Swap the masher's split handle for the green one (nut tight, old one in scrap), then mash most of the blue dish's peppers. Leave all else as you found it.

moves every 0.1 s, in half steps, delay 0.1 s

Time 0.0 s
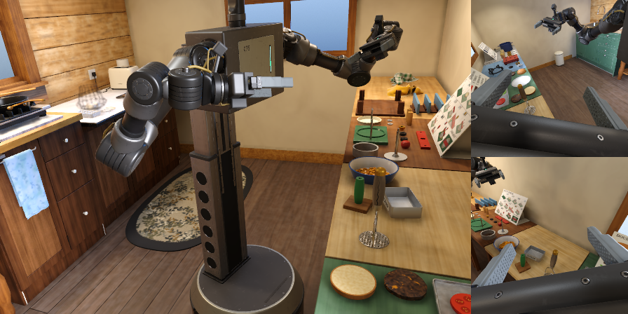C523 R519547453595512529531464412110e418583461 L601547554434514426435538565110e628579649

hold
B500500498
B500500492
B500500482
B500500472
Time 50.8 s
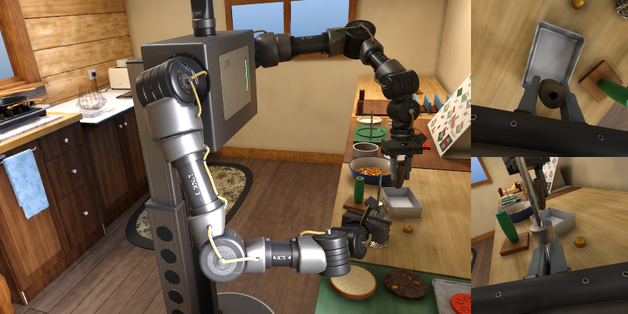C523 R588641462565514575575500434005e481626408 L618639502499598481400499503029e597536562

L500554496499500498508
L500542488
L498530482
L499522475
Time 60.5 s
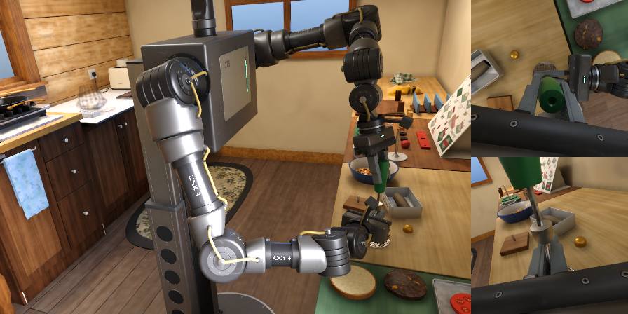C523 R588641462565514575575500434005e480626408 L584615455518595476420500440028e588523526

L501542502
L501526502
L498514501
L500504500
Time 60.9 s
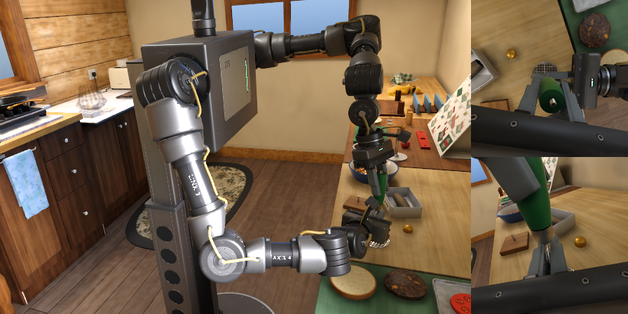C523 R588641462565514575575500434005e481626408 L584622456518595476420500440028e589530525

hold
hold
L501502502500500500522
hold
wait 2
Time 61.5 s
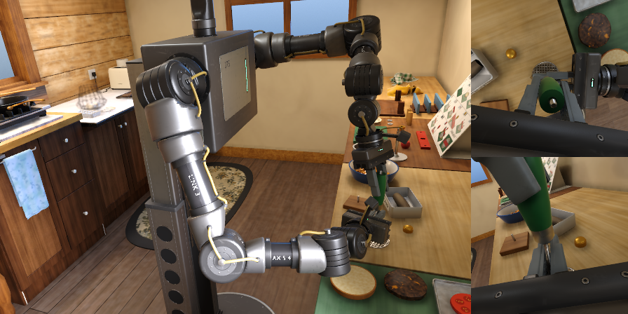C523 R588641462565514575575500434005e480626408 L584622456518595476420500440031e589530525

hold
hold
L498494501
L497484502
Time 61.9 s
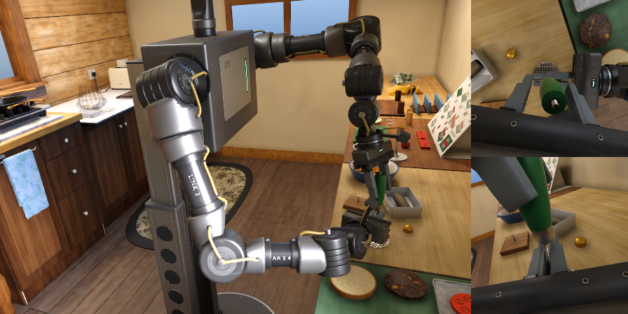C523 R587641462565514575575500434005e480626408 L584623456518595476420500440050e589530525

L493466507
L490448514
L488434519500496500500e497444518
L492426524499490503500e497436525
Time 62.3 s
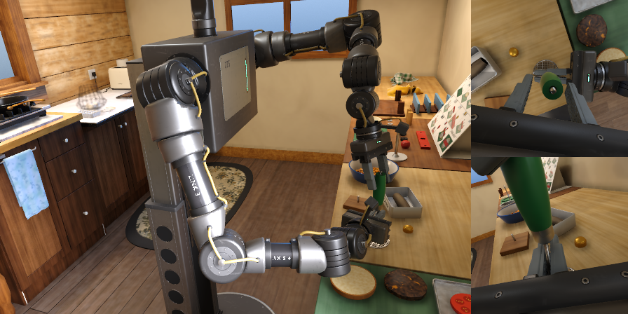C523 R588641462565514575575500434005e480626408 L582614458518595476420500440050e589524527

L500432526498476508500e499448529
L514450529497456514500
L530472533494436518503
L543492535492418521500
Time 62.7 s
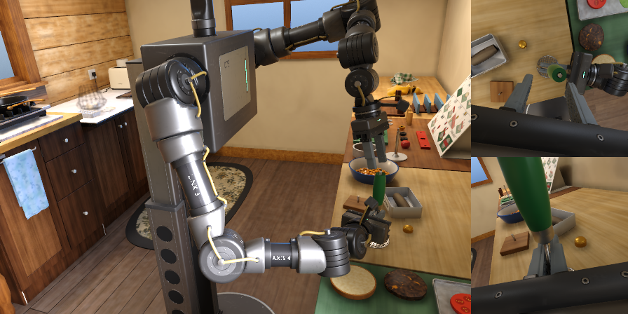C523 R587641462565514575575500434005e480626408 L583604462517596477434494425050e589517532

L551504536492408524497
L554508537493402526500
L553510535493400526500e513516532
L552512534493400523500e507502522
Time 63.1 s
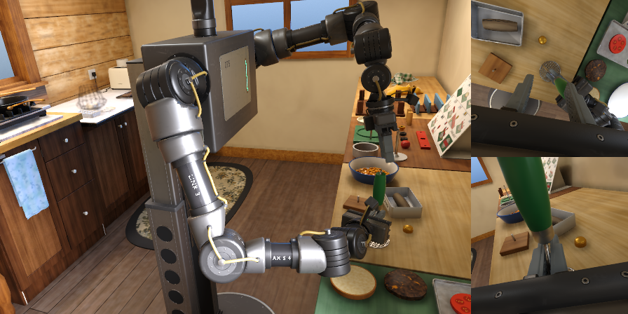C523 R588641462565514575575500434005e480626408 L594605470514597482499482402048e592521540

L546518525494400520500e505506511
L539526518496398519500e504522500
L531538504497398518500e500524481
L523548495497400518503e498532471
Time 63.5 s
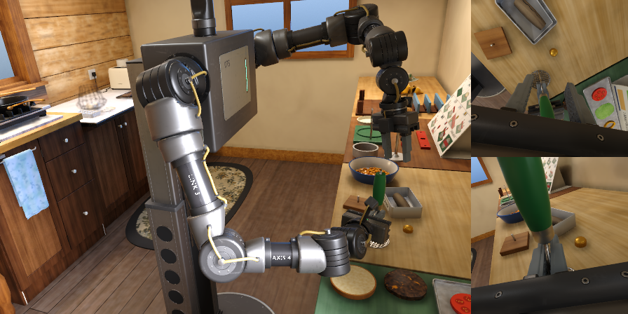C523 R587641462565514575575500434005e480626408 L601608474511598486555483419048e593522542

L518554487498400515500e496544460
L513560483500398514500e494552457
L513560480500398514500e490544454
L513560480500398512495e489546455
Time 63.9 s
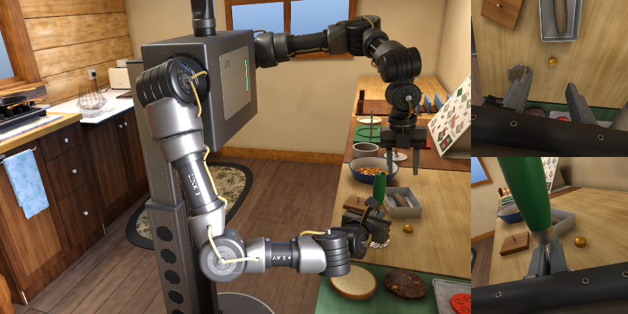C523 R588641462565514575575500434005e480626408 L605620471507599493597492479051e592532533

L513560483502398511500e485552453
L513562483504398510500e482550448
L514560482503400508500e476550451
L512562481501404506500e478558450
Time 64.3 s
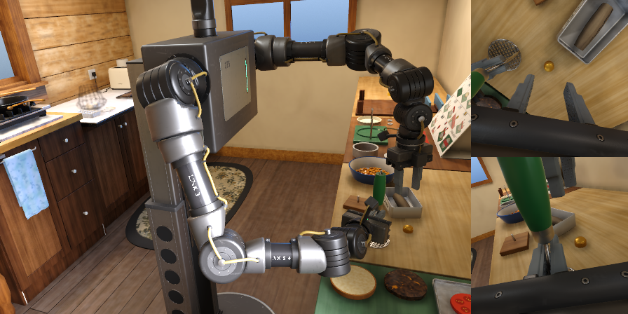C523 R588641462565514575575500434005e480627408 L608631468503600497593498537046e590539526

L509562485503416505500e473562453
L507562489503436505500e471558457
L505552492502456503500
L504538495500478500500
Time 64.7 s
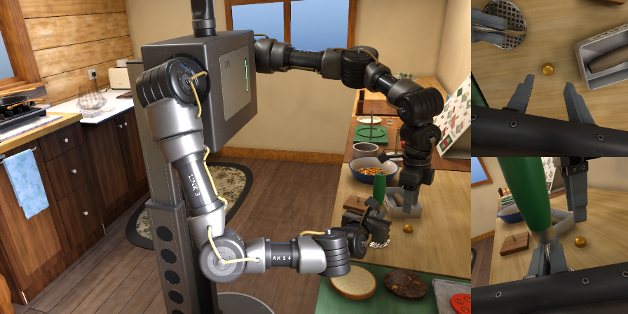C523 R588641462565514575575500434005e480626408 L609642465500600500563500578046e585550516

L502524499499492498500
L501510502499498498500
hold
L500500500
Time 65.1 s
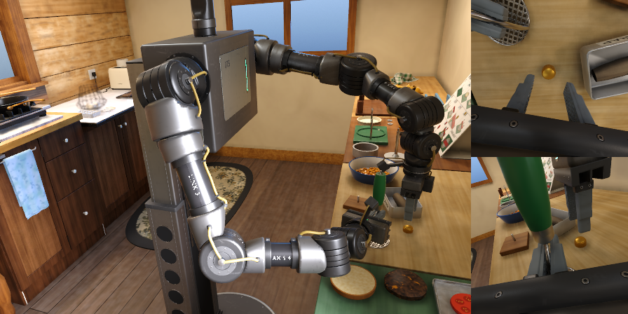C523 R588641462565514575575500434005e480626408 L610647465500600500557500582046e583555514

hold
hold
L499508498
L499518498500500500497
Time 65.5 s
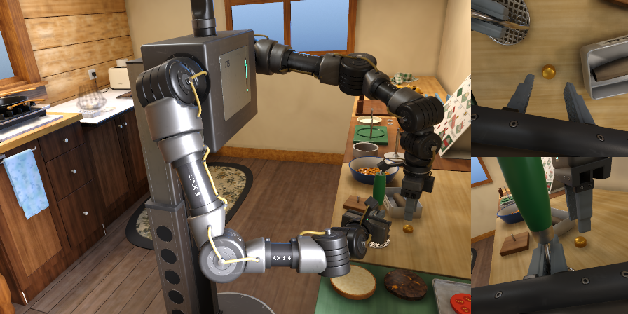C523 R588641462565514575575500434005e480626408 L610647465500600500557500582046e582555514

L499534498500500500507
L499546498500500500504
L499550498
L499546498
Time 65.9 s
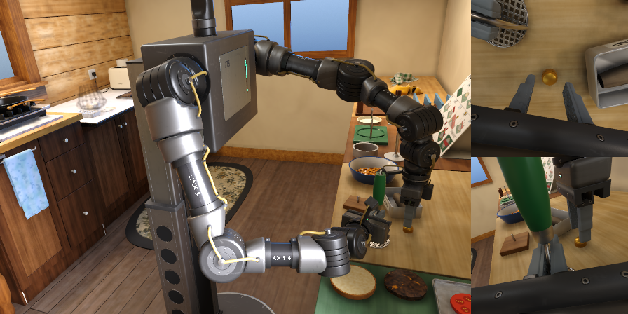C523 R588641462565514575575500434005e480626408 L609654464500600500557500582040e580559512

L502532499
L500520500
hold
L500504500
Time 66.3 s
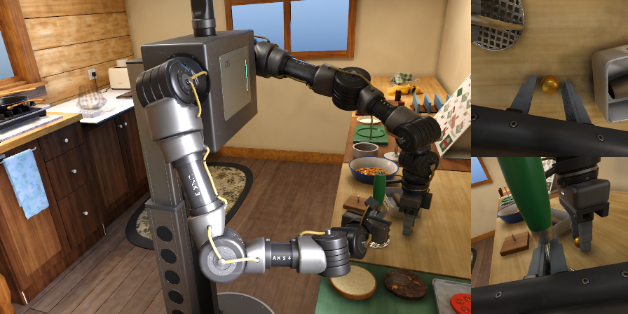C523 R587641462565514575575500434005e480626408 L610659464500600500557500582040e577564509

hold
L500500500500500500475
hold
hold
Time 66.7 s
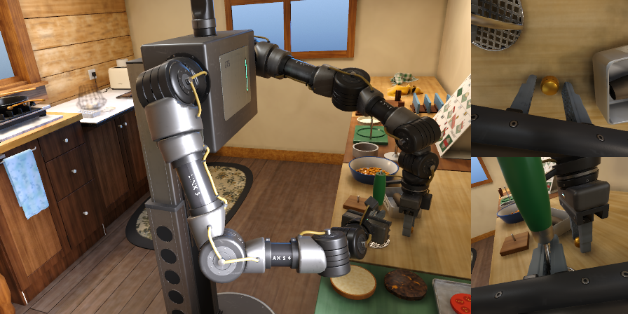C523 R587641462565514575575500434005e480626408 L610660464500600500557500582040e576565509

hold
hold
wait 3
L500492500
L500482500
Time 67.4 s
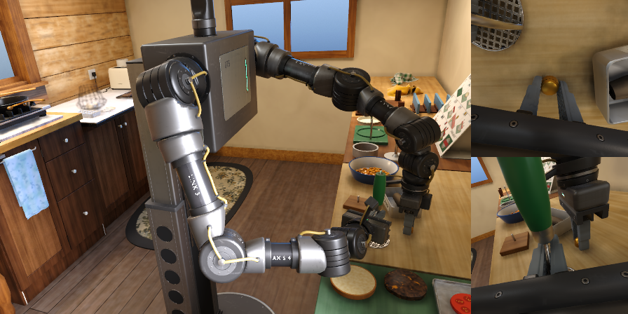C523 R588641462565514575575500434005e480626408 L610660464500600500557500582025e576565509

L500462500
L496446500
L493420500
L486402497500502500500e531420528
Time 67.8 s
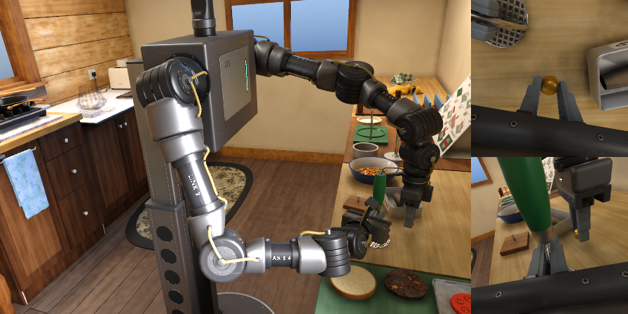C523 R588641462565514575575500434005e480626408 L609652464500600500557500582025e580560512

L485382495e528402525
L478374495501504502500e515390517
L471370492e506386510
L464372492e498386508
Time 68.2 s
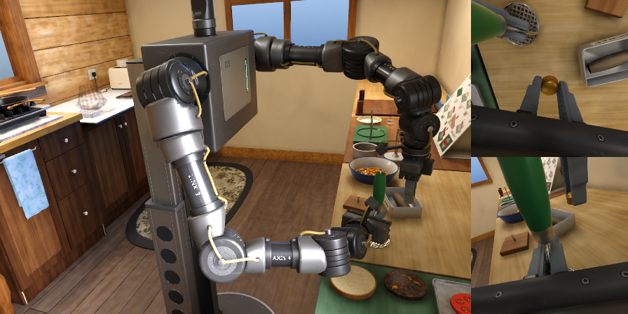C523 R588641462565514575575500434005e480626408 L605627463500600500559500581025e585538517

L450382489501502502500e490398504
L436394484501504502500e483408499
L422414478e479426492
L417436476e474432488
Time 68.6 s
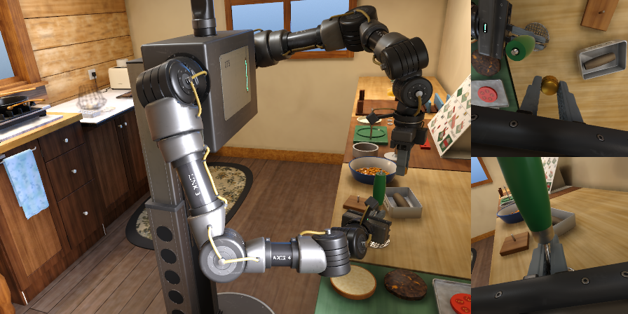C523 R588641462565514575575500434005e480626408 L596608460500600500560500580025e584524518

L426466480501502502500e479460485
L447490486e487484487
L469512491e496506490
L488524496
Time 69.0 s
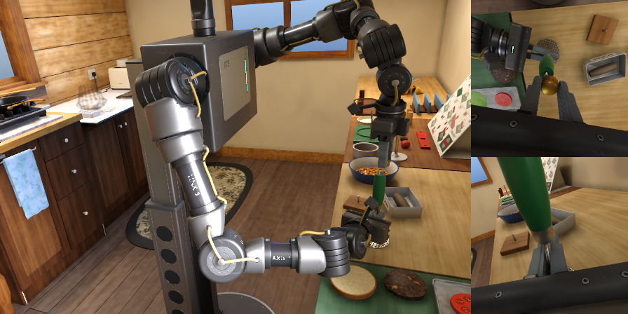C523 R587641462565514575575500434005e480626408 L584602457500600501561500579025e580515515

L497524499
L500516500
L500508500
hold
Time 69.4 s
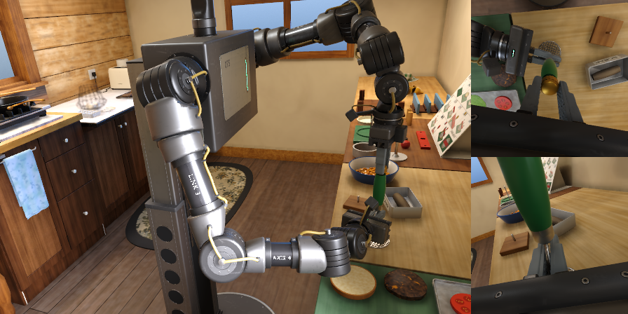C523 R588641462565514575575500434005e480626408 L583606456500600501561500579025e580517514

L500504500
hold
hold
hold
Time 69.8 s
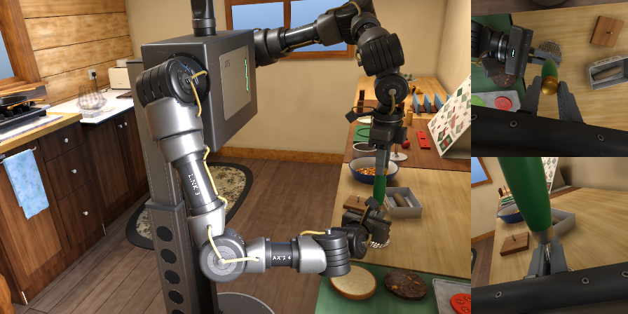C523 R588641462565514575575500434005e480626408 L583607456499600500561500579025e580518514

hold
L500498500499548498500
L500498500499598498500
L500498500500628500500e484466493
L500498500500632500500
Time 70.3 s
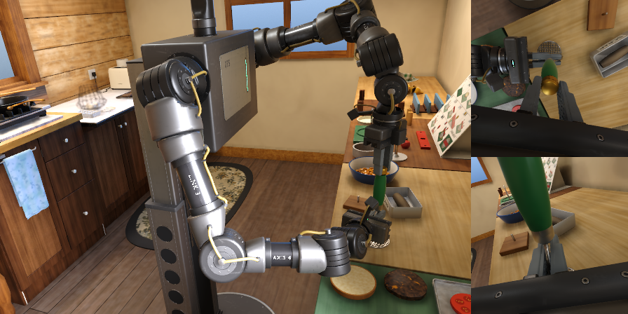C523 R588641462565514575575500434005e480626408 L583607456500600500591500541025e579515514

L500498500499634498500
L500498500499634498500e479464492
L501498502499632498500
L501498502499632498500e486478492
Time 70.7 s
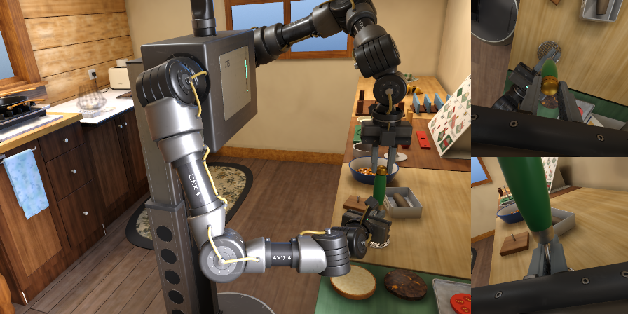C523 R588641462565514575575500434005e480626408 L583607456500600500594500466025e577510513

L500498500499632498500e496494498
L503498501502632499500e499500498
L503500501500632500500e499500498
L501498502499632498500e500498500
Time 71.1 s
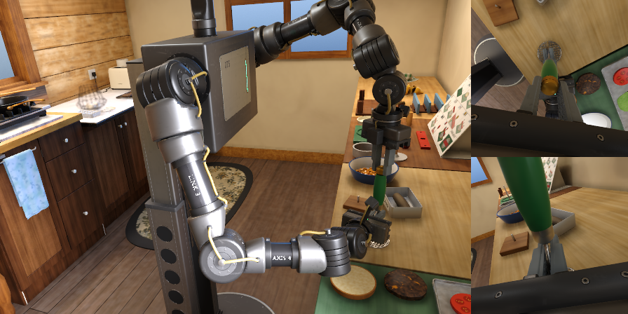C523 R588641462565514575575500434005e480626408 L583607456500600500524500403025e575508512

L500498500499634498500e500498500
L500500500499632498500e499498498
L502498499500634500500e500500500
L500498500500632500500e502502503
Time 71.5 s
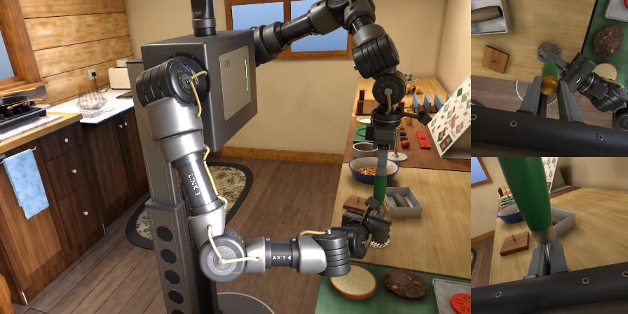C523 R588641462565514575575500434005e481626408 L583607456500600500440500420025e575507512

L500500500499632498500e501502502
L500500500499634498500e500498500
L500500500500632500500e500500500
L502498499500632500500e500500500
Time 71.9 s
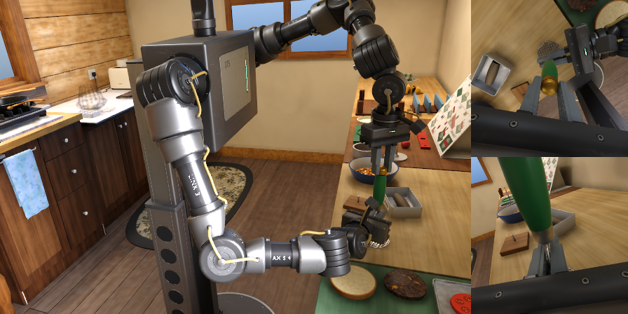C523 R588641462565514575575500434005e480626408 L583607456500600500400500494025e575508512

L502500499500632500500e497498499
L500500500500634500500e497496499
L500500500499632498500e500500500
L500500500499634498500e500498500
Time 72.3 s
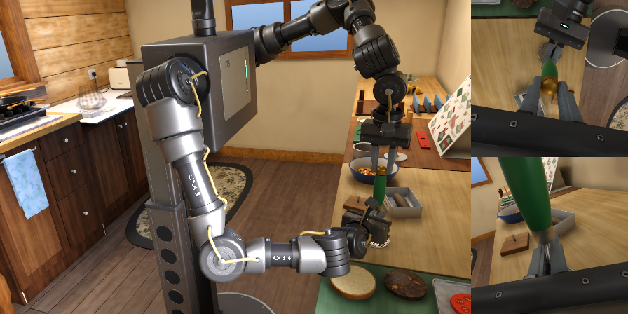C523 R588641462565514575575500434005e480626408 L583607456499600500423499564025e575508512

L501500502500634500500e497496499
L500500500500618500514
L500500500500534500508
L500500500500442500500
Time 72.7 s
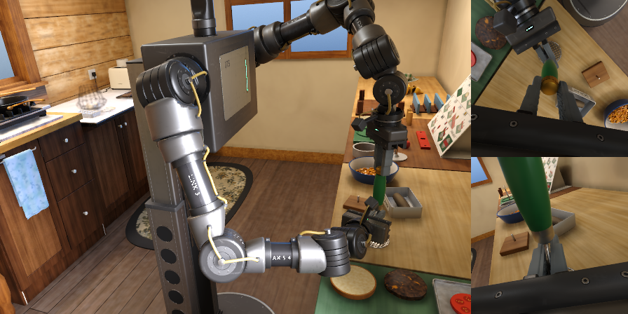C523 R588641462565514575575500434005e480626408 L583607456499600500493500600025e574507512

L500500500500382500500
L501500502502366499500
L500500500502366499500
L500500500500366500500
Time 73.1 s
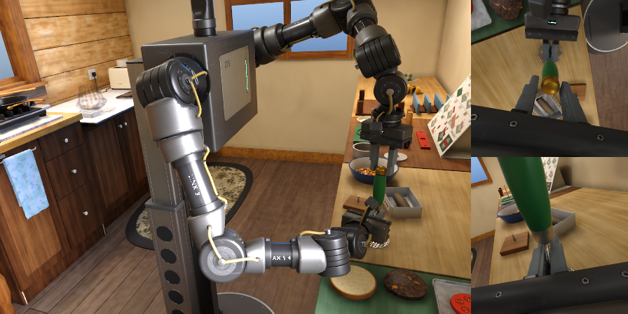C523 R587641462565514575575500434005e480626408 L583607456499600500429500570033e577511513

L500500500500366500500
L498500501500366500500
L498500501502366499500e506516501
L500500500500366500500e503506501
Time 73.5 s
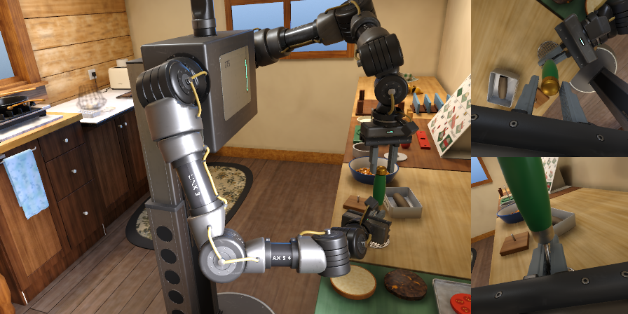C523 R588641462565514575575500434005e480626408 L583607456500600500402500478033e581518515

L500500500500366500500e500500500
L500500500500364500500e500500500
L500498500500364500500e499500498
L500498500500366500500e499498498
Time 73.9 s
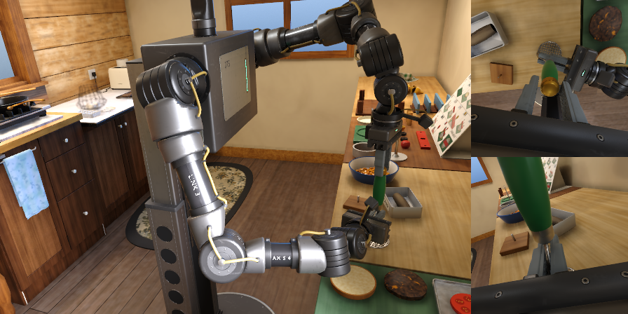C523 R587641462565514575575500434005e480626408 L583607456500600500455500411033e581518515

L498500501500366500500e499500498
L498500501500366500500e499500498
L500500500500364500500e498498497
L500498500500366500500e499498498
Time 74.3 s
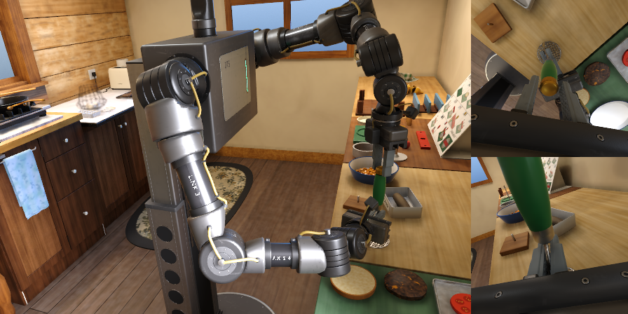C523 R587641462565514575575500434005e480627408 L583607456500600500530500405033e581518515

L500500500500366500500e499500498
L498500501500366500500e499500498
L500500500500364500500e499502498
L500500500500366500500e499500498
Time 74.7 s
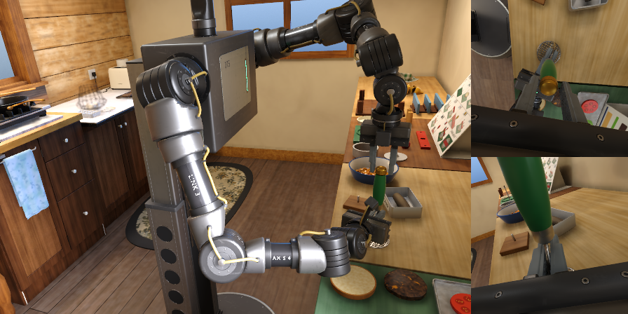C523 R587641462565514575575500434005e480626408 L583607456501600500597499474033e580518515

L500500500500366500500e500502500
L500500500500366500500e500500500
L498500501500366500500
L498500501500382500482
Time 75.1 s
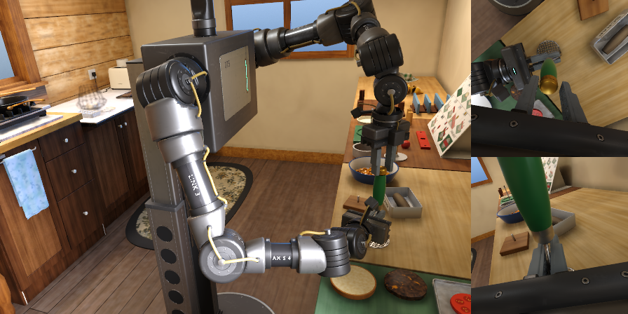C523 R587641462565514575575500434005e480626408 L583607456501600500587499549033e580518514

L501500502500464500500
L501500502500556500500e496484500
L501500502500618500500
L500500500500634500500
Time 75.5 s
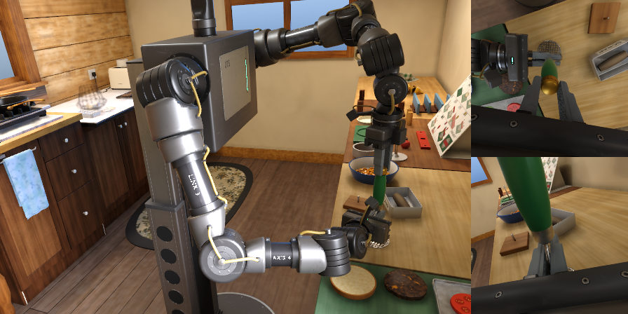C523 R588641462565514575575500434005e480626408 L583607456500600500582500557026e581519515

L500500500500636500500e484466493
L500500500500634500500
L500500500500634500500
L500500500502634499500e479468489
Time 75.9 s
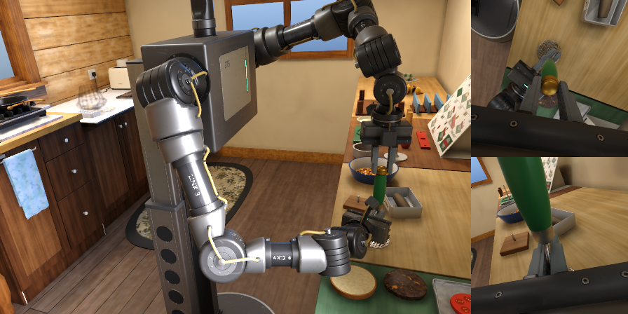C523 R588641462565514575575500434005e481626408 L583607456500600500596500472026e578513514

L501500502502634499500
L501500502500634500500e487478494
L501500502500636500500e496492498
L503500501500636500500e499498498
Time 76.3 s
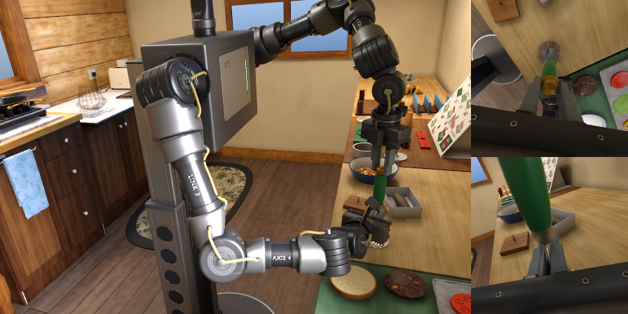C523 R588641462565514575575500434005e481626408 L583607456500600500539500408026e575508512

L503502501500634500500e499500498
L500502500499634498500e499500498
L500502500499634498500e503504501
L502502499499634498500e501502502
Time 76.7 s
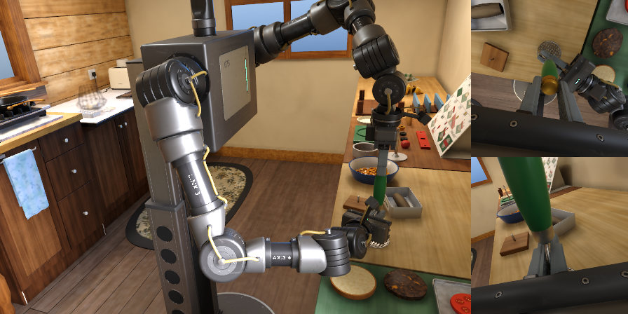C523 R588641462565514575575500434005e481626408 L583607456500600500453499412026e575507512

L503500501500634500500e499502498
L503502501500634500500e499502498
L502502499499634498500e500500500
L500502500499634498500e498498497
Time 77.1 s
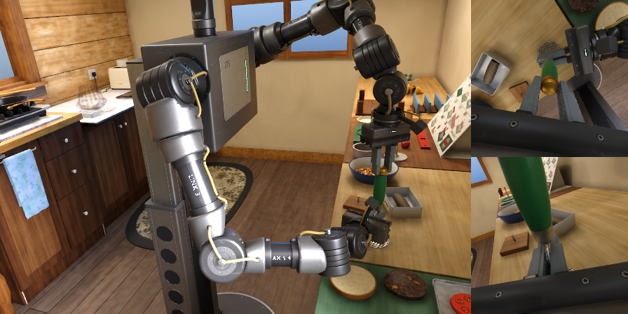C523 R588641462565514575575500434005e480626408 L583607456499600500400499491026e575508512

L500502500499634498500e499500498
L502502499499634498500e502504499
L502500499500634500500e502506499
L502500499500636500500e499500498
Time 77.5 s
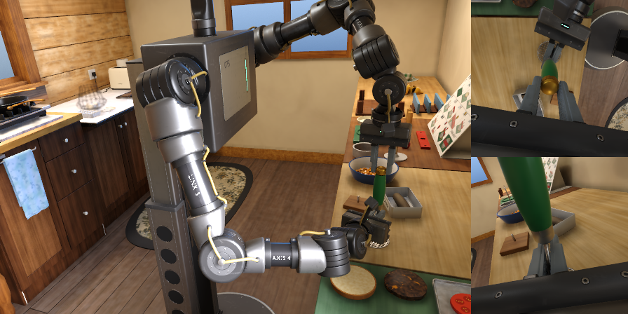C523 R587641462565514575575500434005e480626408 L583607457499600500422499563026e575508512

L500502500499636498500
L500502500499628498500
L500502500500586500500
L500500500500538500500
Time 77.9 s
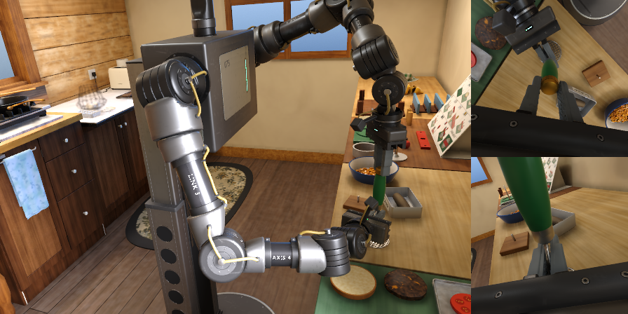C523 R587641462565514575575500434005e480626408 L583607457500600500497500600026e574506511

hold
hold
hold
hold
L500500500500450500514
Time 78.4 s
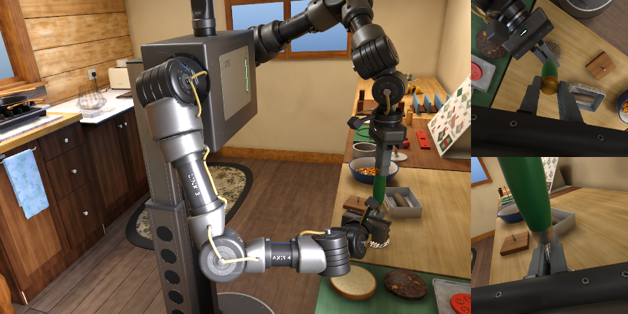C523 R587641462565514575575500434005e480626408 L583607457500600500505500600026e573505511

L500500500500402500507
L500500500500370500500
L500500500500366500500
L500500500500364500500
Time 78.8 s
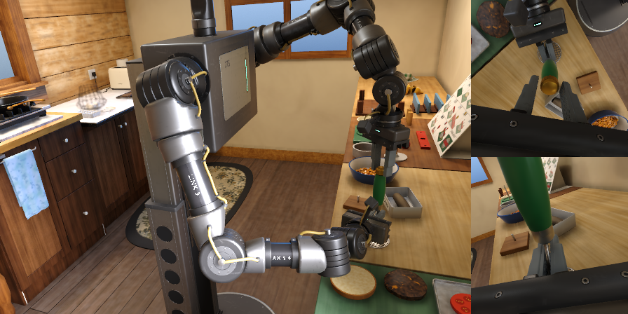C523 R587641462565514575575500434005e480626408 L583607456500600500456500590033e575508512

L500500500500366500500
L500502500500366500500
L500502500500366500500
L500500500500366500500
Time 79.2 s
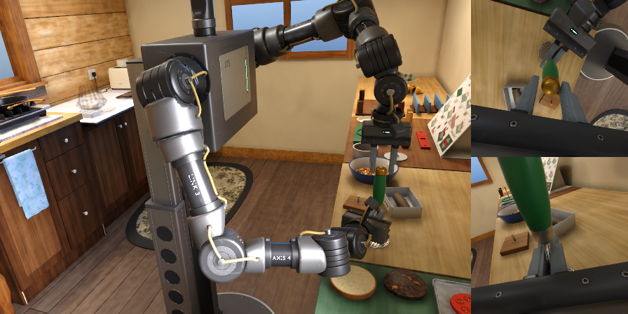C523 R587641462565514575575500434005e480626408 L583608456500600500401500512033e580516515

L500498500500364500500e506514501
L500500500500366500500e499500498
L498500501502366499500e496494498
L498500501500366500500e499498498
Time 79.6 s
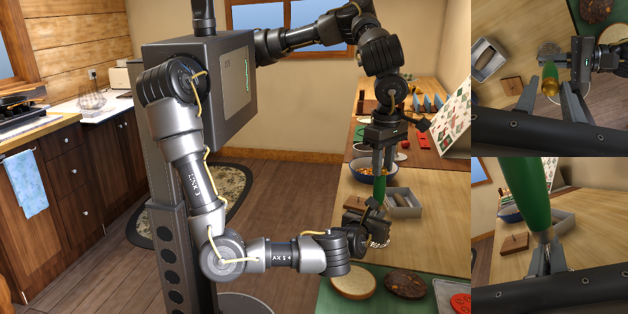C523 R588641462565514575575500434005e480626408 L583608456500600499421500439033e581518515

L500498500500366500500
L500500500500366500500e500502500
L500500500500366500500e496496498
L499500503500366500500e498498497
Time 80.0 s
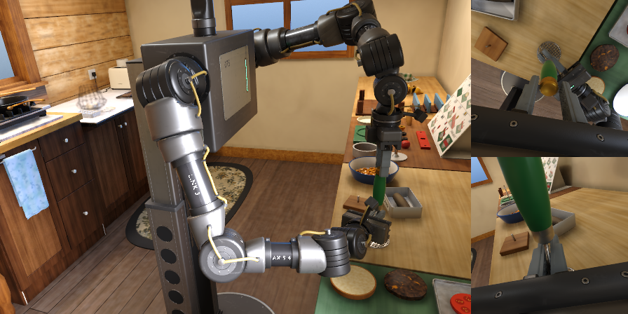C523 R588641462565514575575500434005e480626408 L583608456500600499498499400033e581519515

L500498500500366500500e499498498
L500500500500366500500e499498498
L500500500500366500500e498498497
L498500501500364500500e499500498
